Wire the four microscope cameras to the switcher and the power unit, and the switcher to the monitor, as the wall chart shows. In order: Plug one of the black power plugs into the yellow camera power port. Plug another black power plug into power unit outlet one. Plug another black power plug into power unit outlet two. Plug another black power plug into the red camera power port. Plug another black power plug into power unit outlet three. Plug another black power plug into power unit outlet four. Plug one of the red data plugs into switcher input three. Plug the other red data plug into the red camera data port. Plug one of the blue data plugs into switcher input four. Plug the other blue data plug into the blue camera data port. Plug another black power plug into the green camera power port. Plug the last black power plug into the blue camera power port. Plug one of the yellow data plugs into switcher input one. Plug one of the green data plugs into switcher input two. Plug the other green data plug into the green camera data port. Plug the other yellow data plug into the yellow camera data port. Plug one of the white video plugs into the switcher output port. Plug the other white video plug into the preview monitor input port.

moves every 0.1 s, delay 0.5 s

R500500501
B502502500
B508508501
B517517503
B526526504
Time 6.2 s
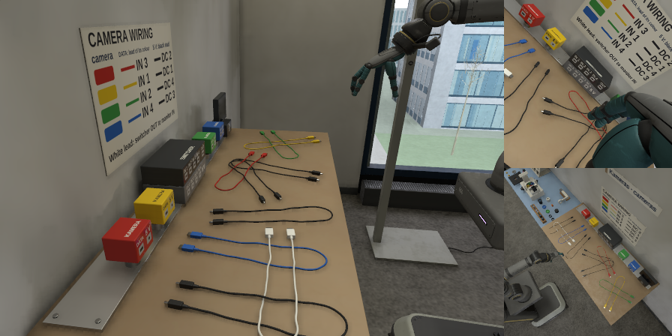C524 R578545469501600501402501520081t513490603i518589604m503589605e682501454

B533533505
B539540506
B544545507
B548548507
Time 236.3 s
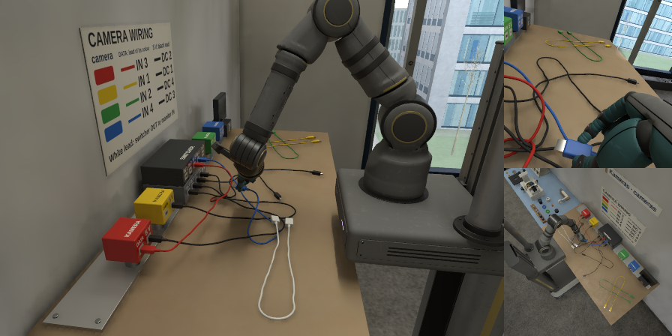C524 R496604460460587528560501580004t508529603i514552605m506538552e541500435

R508498538500495500500
R507499534500495500500
R506499527500496500500
R504500520
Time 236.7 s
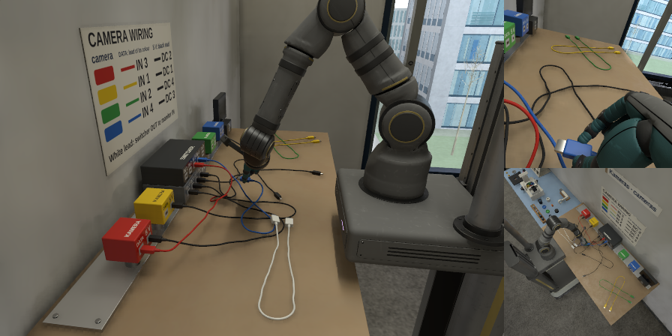C524 R498604471459587526555501583003t507529603i514552605m506538552e544498438

hold
R501500506
hold
hold
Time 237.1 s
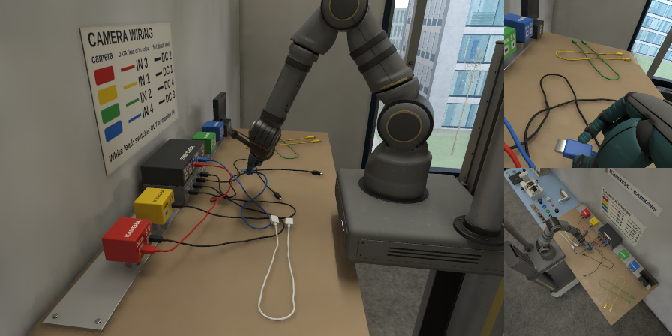C524 R500604483457587523550501586003t507529603i514552605m506538552e547497441

hold
hold
B499494500
B498485500
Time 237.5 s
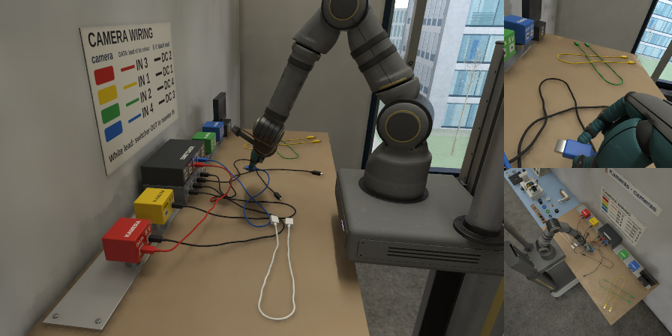C524 R501604488457587522548501588003t507529603i514552605m506538552e548497443

B496473500
R500500503 B494462500
B492451500
B491443500
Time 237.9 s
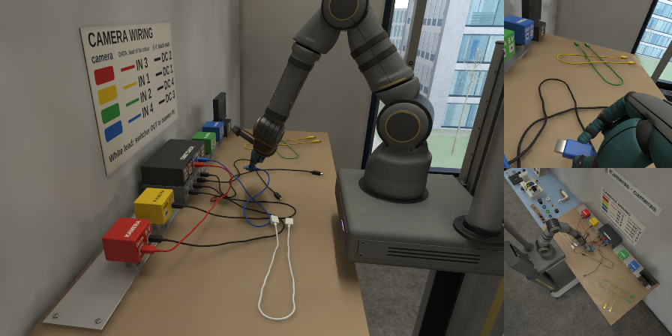C524 R502604488457587523548501588003t507529603i514552605m506538552e548497443

B491437500
B490433500
B489430500
B489429500
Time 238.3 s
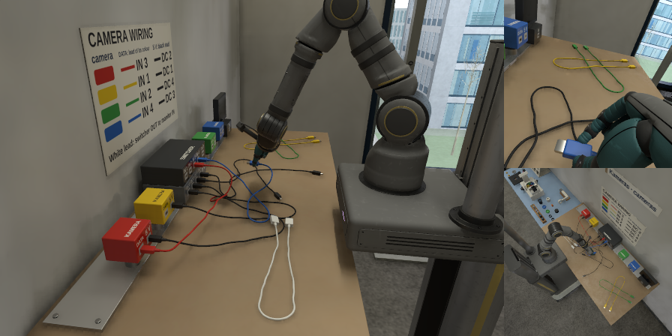C524 R506604502457587523548501588003t507529603i514552605m506538552e552497457

B490431500
B490434500
B491440500
B492447500
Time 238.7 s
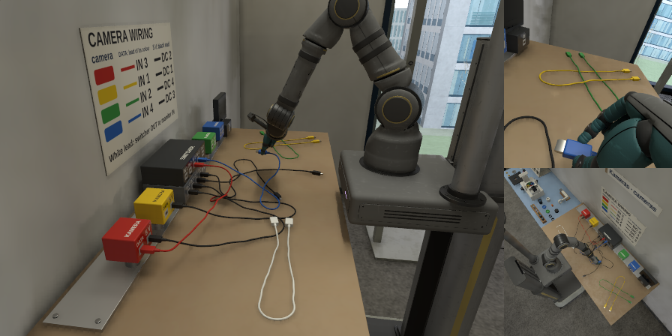C524 R513604528457587523548501588003t507529603i514552605m506538552e560497483

B493457500
B495467500
B497478500
hold
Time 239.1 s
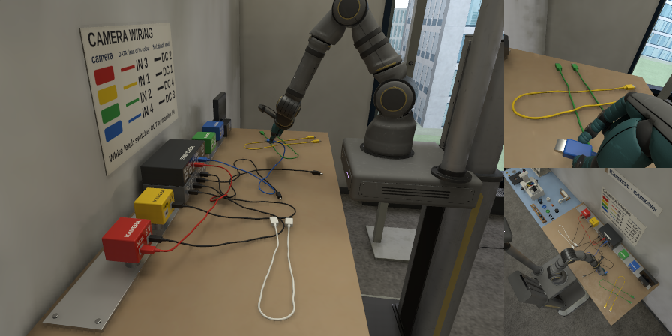C524 R521604554457587522548502588003t507529603i514552605m506538552e568497509

hold
hold
hold
hold
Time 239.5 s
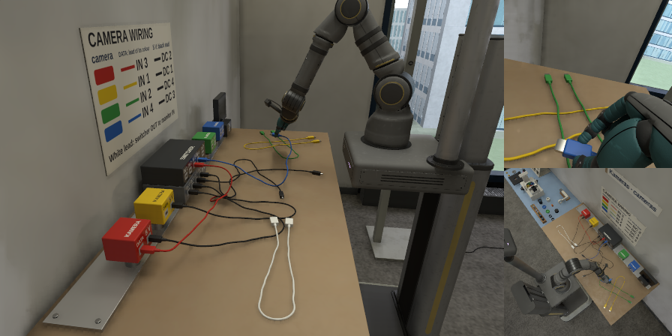C524 R526604568457587522548502588003t507529603i514552605m506538552e572497523

hold
hold
hold
hold
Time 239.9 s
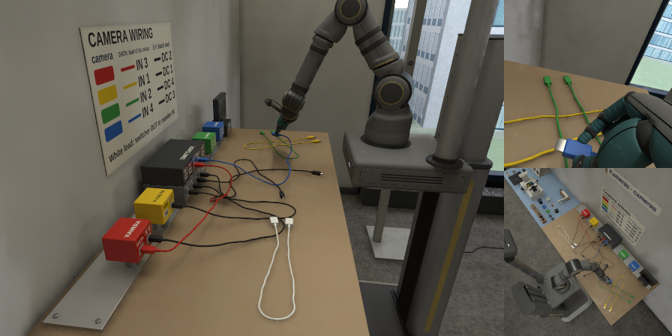C524 R526604568457587522548501588003t507529603i514552605m506538552e572497523

hold
hold
hold
hold
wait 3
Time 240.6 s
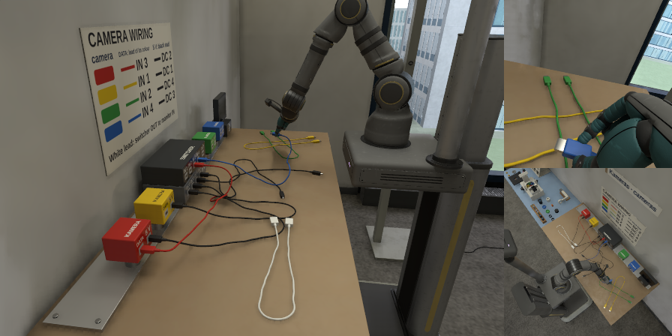C524 R526604568457587522548501588003t507529603i514552605m506538552e572497523

hold
hold
hold
hold
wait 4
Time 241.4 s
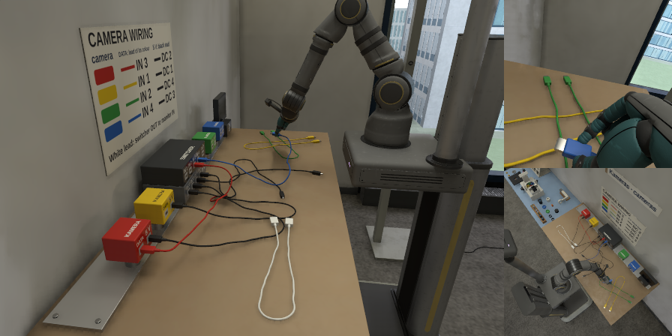C524 R526604568457587522548501588003t507529603i514552605m506538552e572497523

hold
hold
hold
hold
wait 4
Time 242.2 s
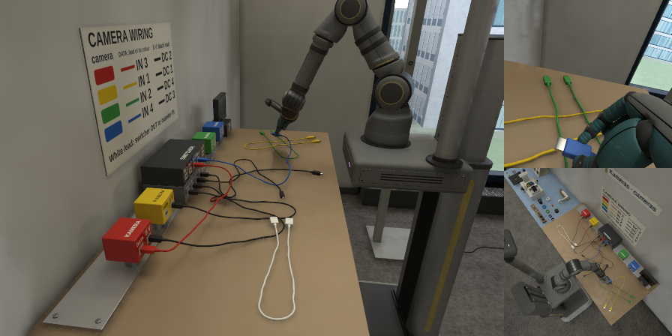C524 R526604568457587522548501588003t507529603i514552605m506538552e572497523

hold
hold
hold
hold
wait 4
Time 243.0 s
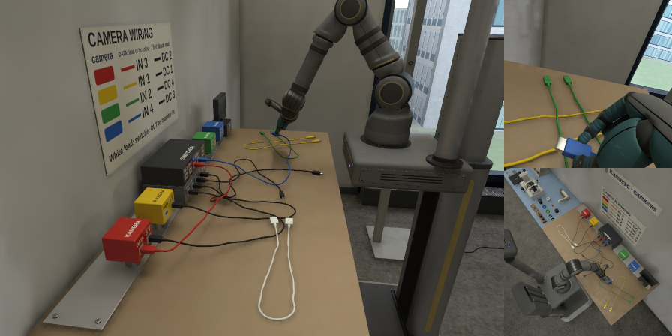C524 R526604568457587522548501588003t507529603i514552605m506538552e572497523

hold
hold
hold
hold
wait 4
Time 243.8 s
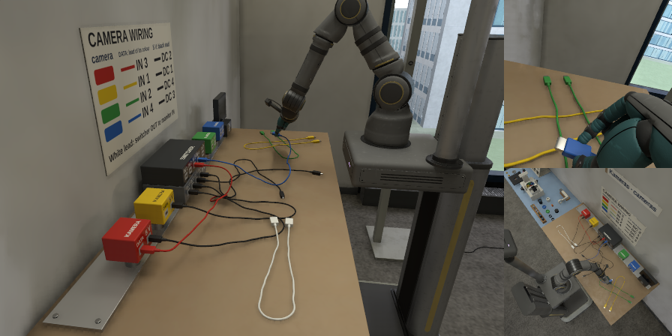C524 R526604568457587522548501588003t507529603i514552605m506538552e572497523

hold
hold
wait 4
R494500501
R488500502499499500500
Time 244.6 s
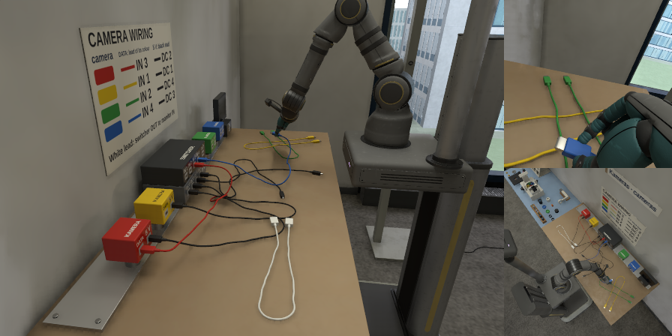C524 R526604568457587522548501588003t507529603i514552605m506538552e572497523

R477500503498498500500
R469501504496497499500
R463500505496496499500
R460500505495496499500
R459500505495496500500t502511497i501490497
R459501505495496500500t502514496i502487496
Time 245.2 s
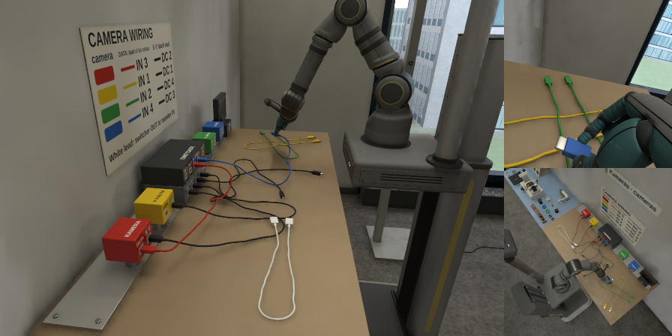C524 R524604568457587522548502588003t507529603i514552605m506538552e571497523

R458501506496496500500t502516494i502485494
R458501506496496499500t503518493i502483493
R458502507t505519492i502481492
R459504508498498500500t507519492i502481491
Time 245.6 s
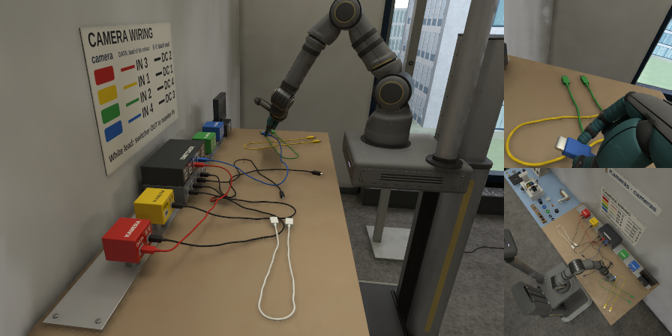C524 R513604570457589517545505589003t507529603i514552605m506538552e568501526

R462505508t508519493i499483492
R466505507t510516495i496486494
R473504506t515516495i502483492
R481502504t516519494
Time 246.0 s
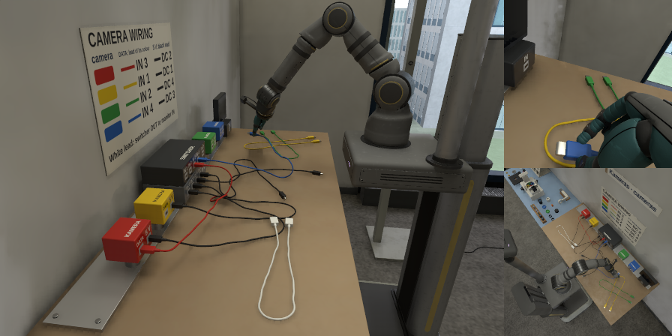C524 R500604571457590511541509591000t503531602i515550604m506538552e563506529

R489501503
Rt515516495i503486494
Rt514510498i502493497
Rt513507499i501495498
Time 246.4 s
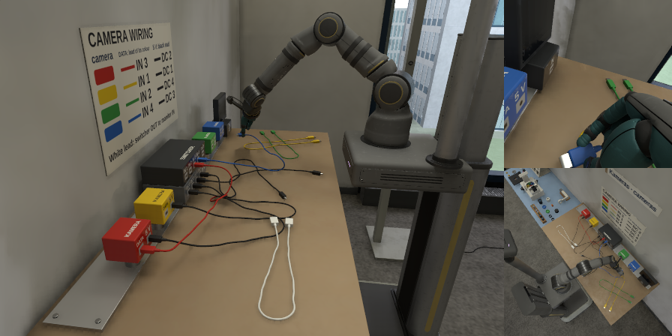C524 R488606573457590509540510591000t498532601i513548604m506538552e558513531

Rt511509498i500495498
Rt507510498
Rt503510497i501491497
hold
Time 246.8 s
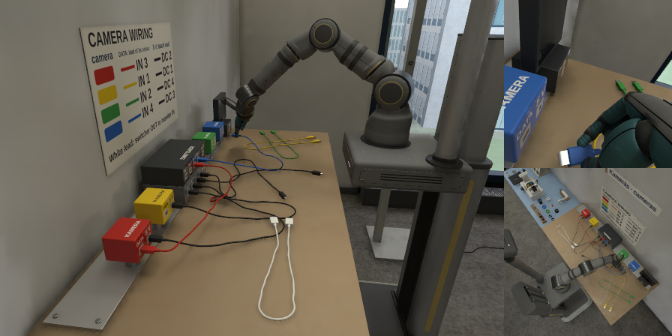C524 R485606574457590509540510591000t501531602i514548604m506538552e557515532

hold
Rt501510497
R499499500500499499500
R498499500500498498500
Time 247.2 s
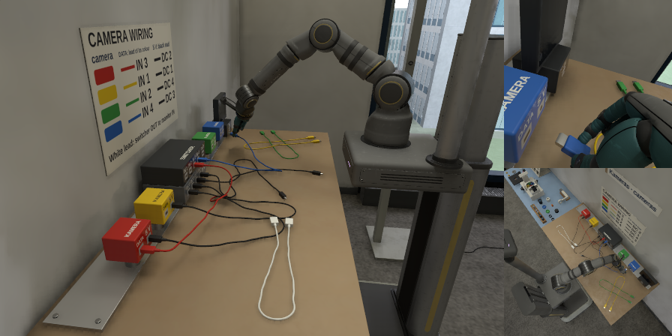C524 R485607574457590509540510591004t510529604i514552605m506538552e557515532

R496499501500497496500
R495500501500496493500t501509497
R493500502501495492500
R492499502501494490500
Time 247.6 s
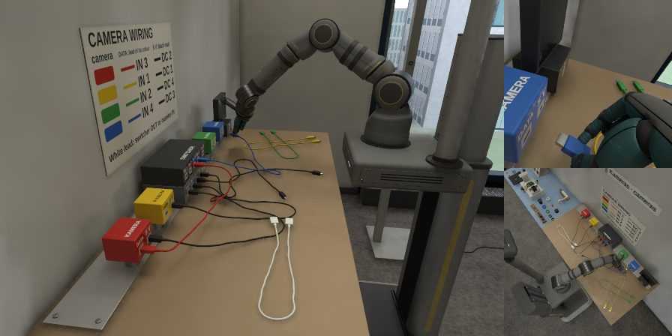C524 R485606574457590509540510591003t509529604i514552605m506538552e557515532

R492499502501494490500
R492499502501493490500
R492499502501493490500
R491499502501493490500
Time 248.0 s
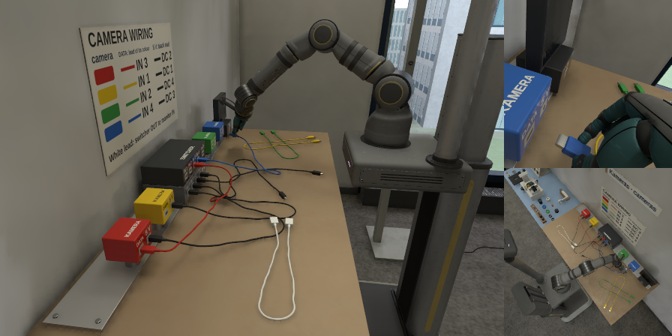C524 R484606574461592508538508592003t507529603i514552605m506538552e556517532

R492499502501494490500
R493500502501495491500
R495500501501495493500
R496500501501496495500
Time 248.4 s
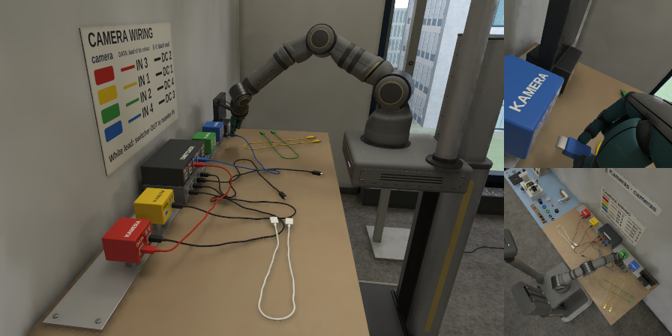C524 R481606575470595507532503595003t507529603i514552605m506538552e554520533

R497499500500497496500
hold
R499499500
hold
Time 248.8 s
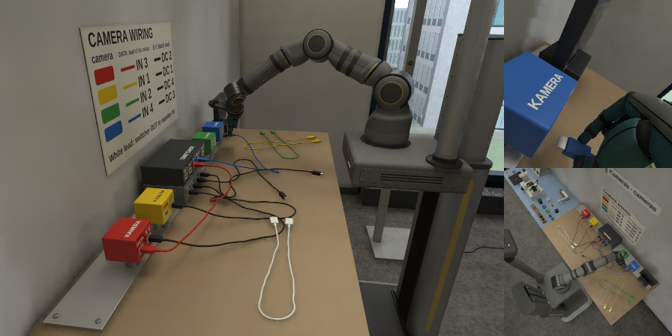C524 R479606575480598506526499597003t507529603i514552605m506538552e552524533

hold
hold
hold
hold
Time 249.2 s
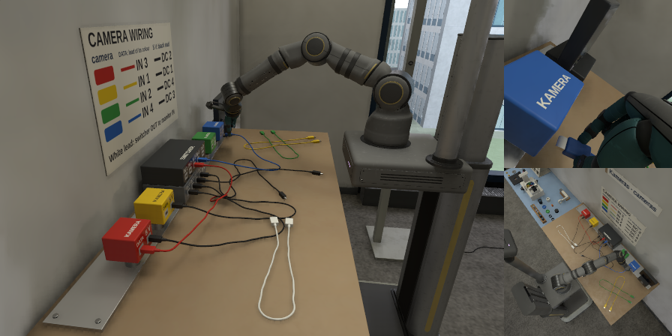C524 R478606575484598506523498597003t506529603i514552605m506538552e551525533

hold
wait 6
R500500501500502500500
R500500501500503500500
R499500501499505499500
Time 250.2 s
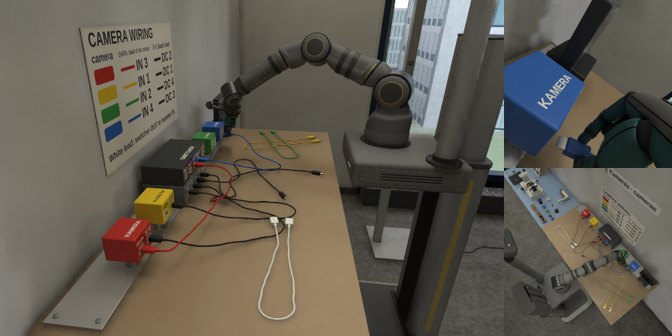C524 R478606575484599506523498597003t506529603i514552605m506538552e551525533

R499499501499507499500
R498499500498508499500
R499499501498509499500
R499500500498509499500
R499500501498508499500
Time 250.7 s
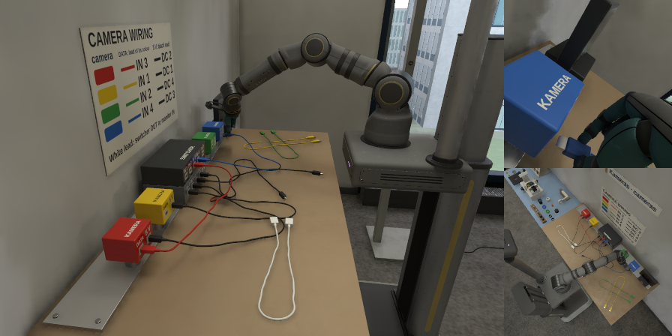C524 R478606576484599506525498597003t506529603i514552605m506538552e551526533

R499500501499506499500
R499499501499504499500
hold
hold
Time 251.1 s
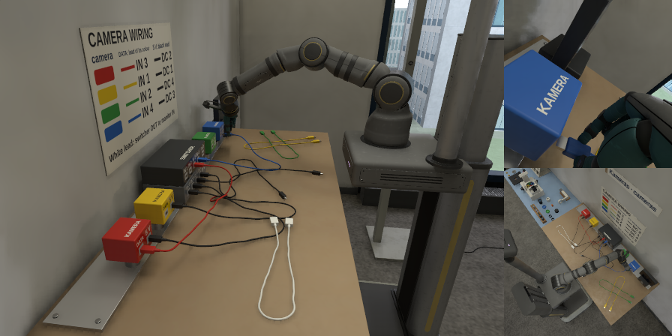C524 R478606576486599505534500594003t506529603i514552605m506538552e549530533

R500500500500501500500
hold
hold
hold
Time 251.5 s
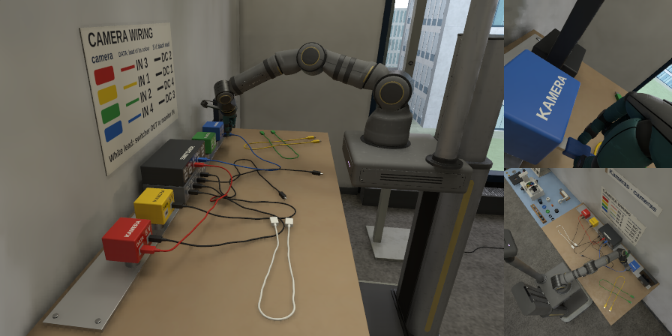C524 R478606576487599505539501592003t506529603i514552605m506538552e548533532

hold
hold
hold
hold
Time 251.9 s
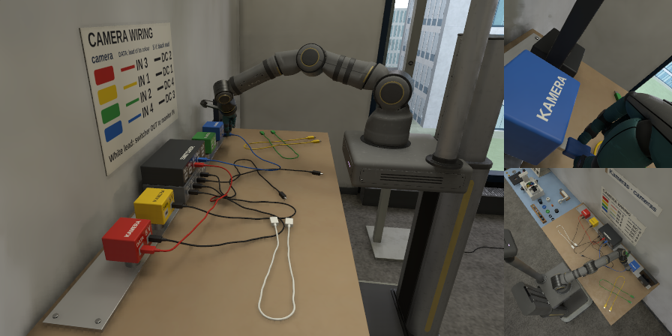C524 R478606576487599505540501592003t506529603i514552605m506538552e548533532

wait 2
R500499500500500498500
R499499500501501497500
R499499500501501496500
hold
R499499500
R498499501
R497499501
R496500501
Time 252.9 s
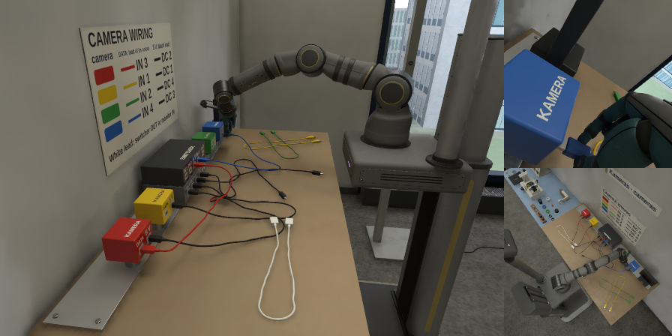C524 R478606576489599505540500592003t506529603i514552605m506538552e547534532

R496500500
R495500500
R495500500500498500500
R495500500500495500500
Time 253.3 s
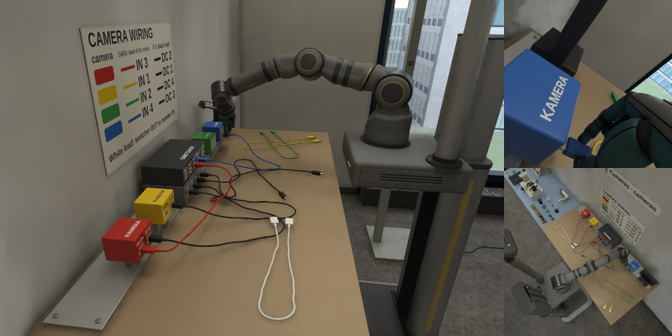C524 R477606576491599506540498591003t506529603i514552605m506538552e546537531

R495501500500493500500t503510497i501489497
R494501500500492500500t504512496i502487495
R493501499500492500500t504514495i502484494
R493501499500493500500t505515495i503481493
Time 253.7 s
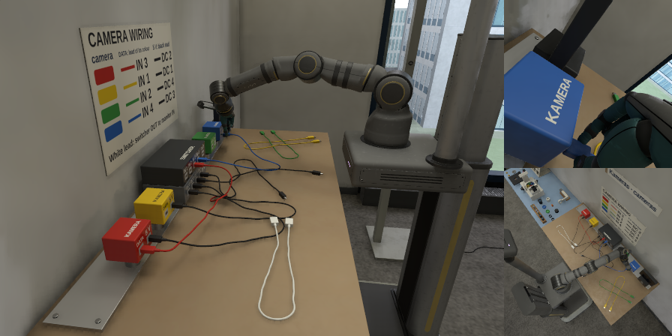C524 R476606576491599506541498591003t506529603i514552605m506538552e546539530

R493501499500495500500t506517494i503480492
R492500499t507518493i503477490
R491500499t507516494i502477490
R491501498t508514495
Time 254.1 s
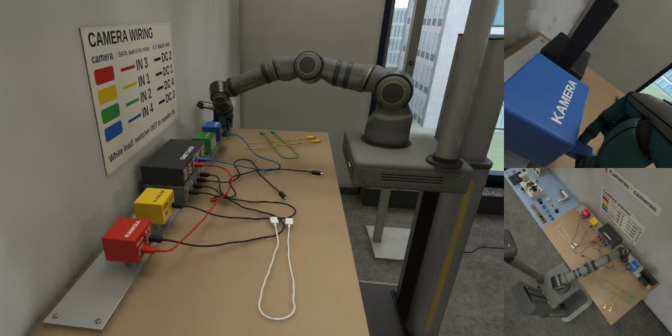C524 R475606576491599505535498594002t505531602i514552605m506538552e546538531

Rt510513495
R494501497
hold
Rt513514495i503477489
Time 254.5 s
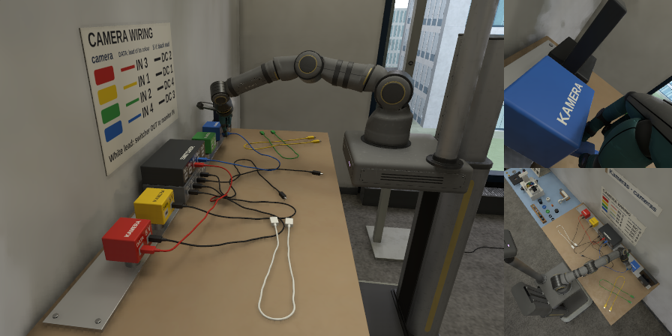C524 R474607577492600505530498595000t503535601i517552605m506538552e546539530

R495501497
hold
hold
hold
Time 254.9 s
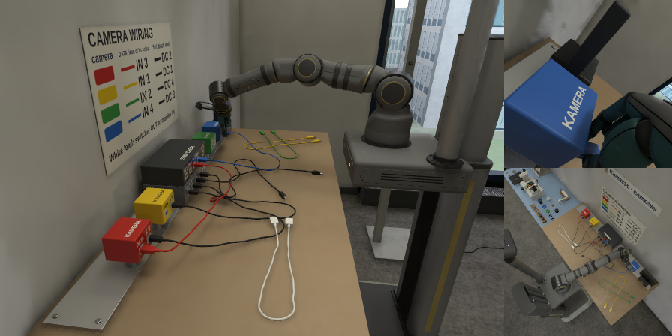C524 R473606577492600505530498595000t500535600i514552605m506538552e545541530

R499501496499502501500t514514495i504477490
R502500496499505501500
R504500496499507501500
R506500496500508500500
R508500497500507500500
R509499499500506500500
Rt508515495i503480492
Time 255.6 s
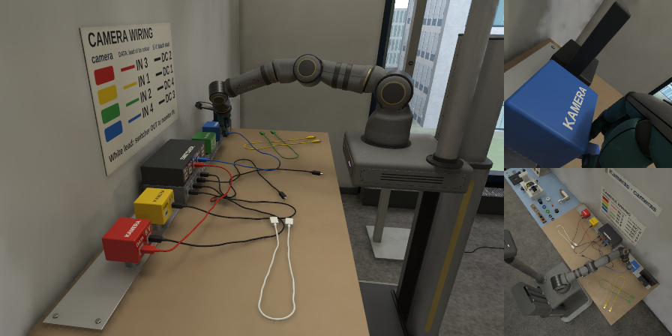C524 R473606577491599505531498595000t501535601i513553605m506538552e545541530

R506498501t506519493i503480491
Rt506518493i503482492
Rt505512496i501490496
Rt505508498i498493498
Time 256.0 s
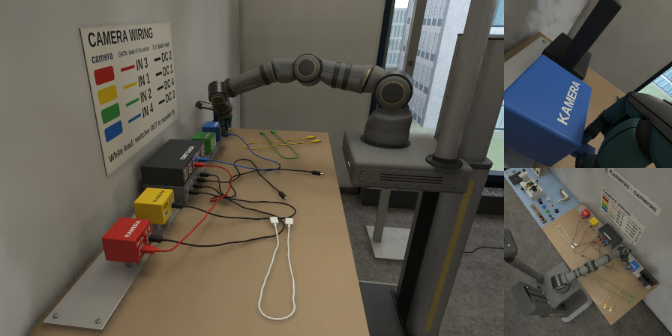C524 R475607575491599506539498592002t507530603i514551605m506538552e545540530

Rt506507498i496494498
Ri499492497
hold
hold
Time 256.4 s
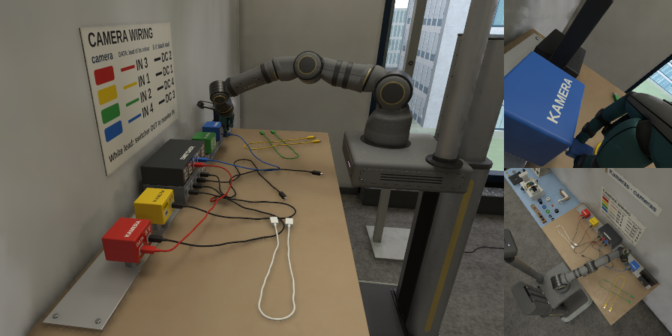C524 R476606576491599506541498591000t506531603i519549605m506538552e546538530

Rt502509498
hold
hold
hold
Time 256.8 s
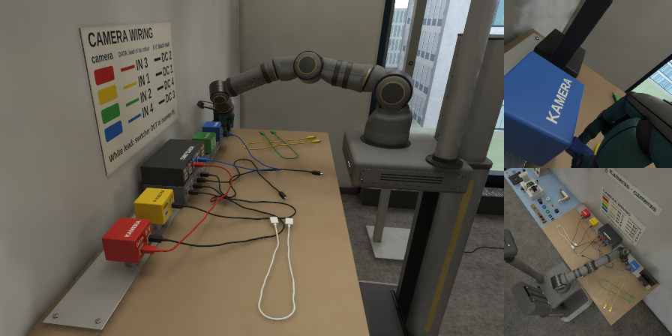C524 R476606576491599506541498591003t509529603i514552605m506538552e546538530

R500500500500499500500t502510497
R500500500500497499500
R500500500499494499500
R501499501499492499500t501509497
